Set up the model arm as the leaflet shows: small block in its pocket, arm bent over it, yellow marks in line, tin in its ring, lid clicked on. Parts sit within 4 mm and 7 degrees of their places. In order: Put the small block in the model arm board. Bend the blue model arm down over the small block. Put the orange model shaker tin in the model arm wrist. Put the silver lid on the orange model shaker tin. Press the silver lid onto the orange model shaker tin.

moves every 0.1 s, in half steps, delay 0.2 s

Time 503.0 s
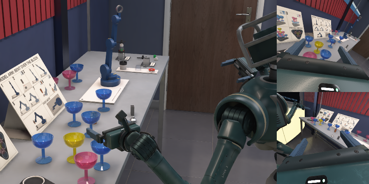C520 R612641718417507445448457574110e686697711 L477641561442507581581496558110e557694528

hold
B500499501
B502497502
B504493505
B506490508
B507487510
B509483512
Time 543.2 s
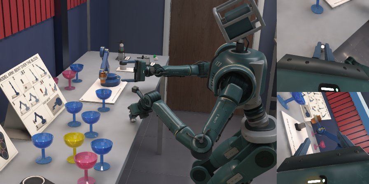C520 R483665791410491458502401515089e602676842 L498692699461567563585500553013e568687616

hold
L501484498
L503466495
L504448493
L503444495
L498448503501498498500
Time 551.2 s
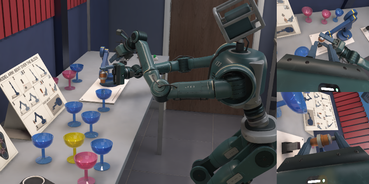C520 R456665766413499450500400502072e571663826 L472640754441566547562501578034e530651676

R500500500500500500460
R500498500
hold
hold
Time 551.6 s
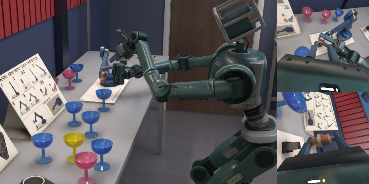C520 R456665766413499450500400502071e571663826 L472640754441566547562501578034e530651676

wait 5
R500500500500500500517
hold
hold
hold
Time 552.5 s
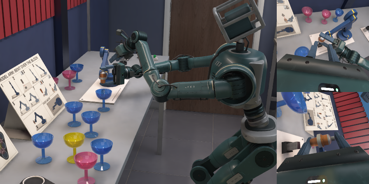C520 R456665766413499450500400502083e571663826 L472640754441566547562501578034e530651676

hold
hold
R515500510
R532500521
R543502529
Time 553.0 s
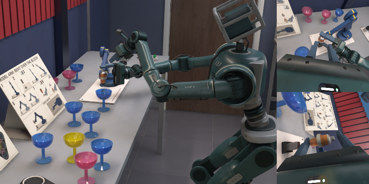C520 R457664766413499450500400502088e572664827 L472640754441566547562500578034e530651676

R553502532
R564502537
R569500541
R566500541
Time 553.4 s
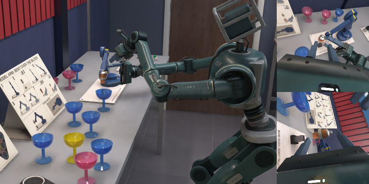C520 R467665772413499450500400501088e580668833 L472640754441566547562500578034e530651676

R560500537
R545500527
R528502516
R513500506
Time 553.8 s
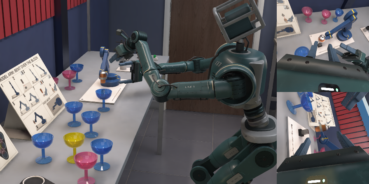C520 R482665781413500450500400501088e594669841 L472640754441566547562501578034e530651676

hold
R500500500
hold
hold
